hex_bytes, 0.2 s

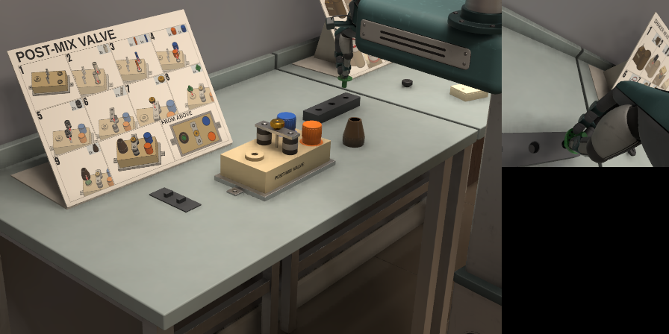R 224 633 1842, 0 100 0, -17 0 99, 5, tips 15 35 124, 21 54 125, 4 57 125. Base. Camera 731, 1 43 90, 100 -1 0

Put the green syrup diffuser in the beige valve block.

95165576E80E802775FFF80181D7FB8067EF7FD800800800800800800
